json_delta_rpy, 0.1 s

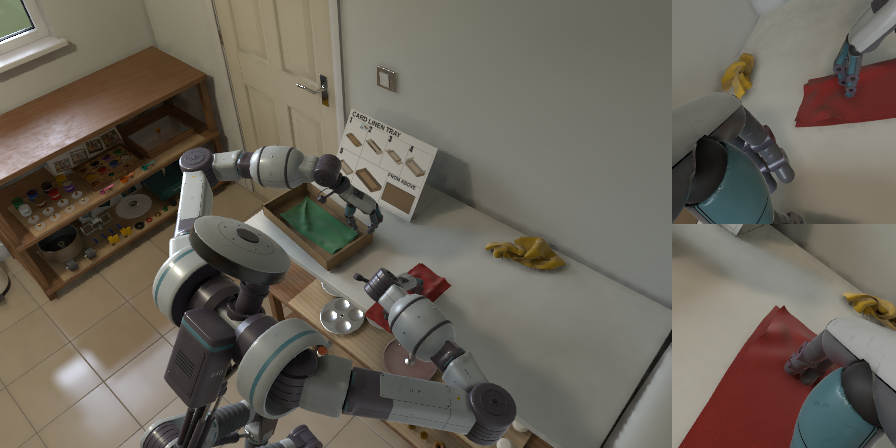R 604 -126 819, 2 0 -100, 100 4 2, 118, tips 22 -9 152, 30 129 154, 6 130 155. L 693 127 936, 0 0 -100, -55 83 1, 31, tips 22 -32 153, 30 -83 155, 6 -83 155. Base. Camera -260 -816 2293, 47 53 -71, 71 -70 -6

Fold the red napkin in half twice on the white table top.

{"right": {"position": {"x": -1.9, "y": 0.2, "z": 0.0}}, "left": {"grip": 0.25}}
